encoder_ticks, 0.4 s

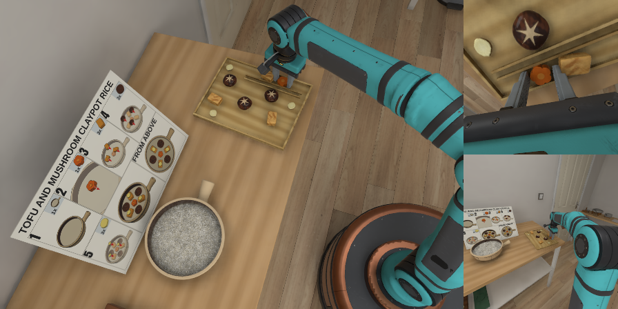R joints 39 10 96 0 74 72, 597 -441 21, 0 -1 -100, 93 -36 0, 39. Camera 528 192 898, 17 -37 -91, -97 -25 -8
2496,2166,3137,2043,2886,2869,39

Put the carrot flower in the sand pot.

2496,2166,3136,2043,2887,2869,29
